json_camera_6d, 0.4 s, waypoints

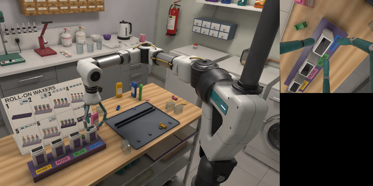R -242 165 1034, -10 87 49, 66 43 -62, 56, tips 0 -36 199, 29 17 199, -29 17 199. Base. Camera 811, 6 -87 -49
{"arm": {"position": [-0.242, 0.165, 1.034], "rotation": [0.742, -0.261, 0.617, 0.662, 0.425, -0.617], "gripper": 0.056, "thumb": [0.000, -0.036, 0.199], "index": [0.029, 0.017, 0.199], "middle": [-0.029, 0.017, 0.199]}, "base": [0.000, 0.000, 0.000]}

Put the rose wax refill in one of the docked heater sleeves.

{"arm": {"position": [-0.245, 0.108, 1.079], "rotation": [0.627, -0.351, 0.696, 0.777, 0.349, -0.524], "gripper": 0.054, "thumb": [0.000, -0.033, 0.199], "index": [0.029, 0.017, 0.199], "middle": [-0.029, 0.017, 0.199]}, "base": [0.000, 0.000, 0.000]}
